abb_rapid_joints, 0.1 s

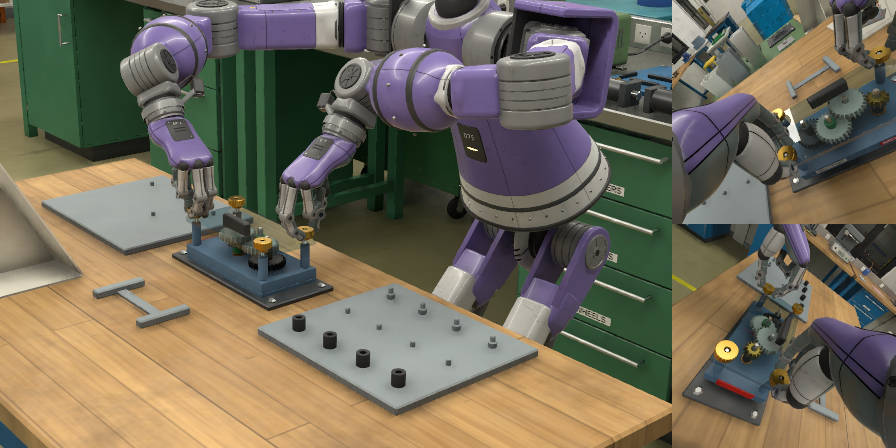R joints 117 39 -92 82 117 -61 -51, 554 -88 92, 0 0 -100, 7 100 0, 15, tips 14 31 124, 23 64 125, 4 59 124, -10 40 59. L joints 125 41 -101 129 52 -85 97, 473 88 93, 0 0 -100, -100 -9 0, 18, tips 16 -31 124, 23 -64 125, 7 -64 125, -10 -40 59. Torso joints 406. Base. Camera 1408 1310 662, -59 -73 -34, -78 63 1
T_ROB_R: MoveAbsJ [117.2,39.4,-92.1,82.3,117.4,-61.2,-50.8], vmax, fine, tool0;
T_ROB_R: g_MoveTo 15.5;
T_ROB_R: Set_thumb [14.4,31.1,124.0];
T_ROB_R: Set_index [22.9,63.8,125.3];
T_ROB_R: Set_middle [4.3,59.3,124.2];
T_ROB_R: Set_ring [-9.8,40.1,58.8];
T_ROB_L: MoveAbsJ [124.8,41.1,-101.5,128.6,52.1,-84.6,97.1], vmax, fine, tool0;
T_ROB_L: g_MoveTo 17.9;
T_ROB_L: Set_thumb [15.9,-30.8,123.9];
T_ROB_L: Set_index [23.4,-63.6,124.8];
T_ROB_L: Set_middle [6.5,-63.8,125.4];
T_ROB_L: Set_ring [-9.7,-40.4,58.9];
Set_torso [405.6];
Set_base [0.0,0.0,0.0];

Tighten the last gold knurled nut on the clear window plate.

T_ROB_R: MoveAbsJ [117.5,39.8,-92.4,83.4,116.7,-60.5,-49.8], vmax, fine, tool0;
T_ROB_R: g_MoveTo 0.7;
T_ROB_R: Set_thumb [19.1,65.0,108.7];
T_ROB_R: Set_index [20.9,45.7,118.6];
T_ROB_R: Set_middle [5.8,45.1,118.1];
T_ROB_R: Set_ring [-9.8,40.9,57.4];
T_ROB_L: MoveAbsJ [124.9,41.1,-101.5,128.7,52.2,-84.6,97.2], vmax, fine, tool0;
T_ROB_L: g_MoveTo 3.1;
T_ROB_L: Set_thumb [17.3,-54.0,115.6];
T_ROB_L: Set_index [21.6,-52.5,121.3];
T_ROB_L: Set_middle [5.9,-50.6,120.0];
T_ROB_L: Set_ring [-9.7,-41.3,57.0];
Set_base [0.1,0.1,0.0];
